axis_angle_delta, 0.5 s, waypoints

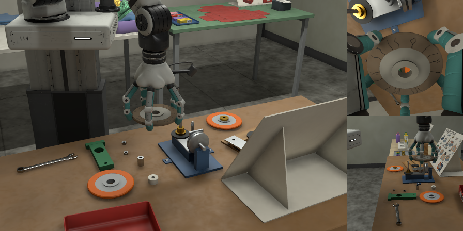R 453 363 177, 0 0 -100, 68 -74 0, 118, tips 0 -68 147, 64 -21 146, 39 54 147, -39 54 146, -64 -21 146. Camera 1439 381 664, -89 3 -45, 3 100 1

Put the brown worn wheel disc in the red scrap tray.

position: 9.7 -6.1 -1.0; rotation: 0.03 -0.14 0.99 8.3; gripper: 10.3; thumb: 0.0 1.4 0.0; index: -2.1 0.5 -0.1; middle: -1.2 -1.5 -0.1; ring: 1.1 -1.7 -0.1; little: 2.2 0.5 -0.1
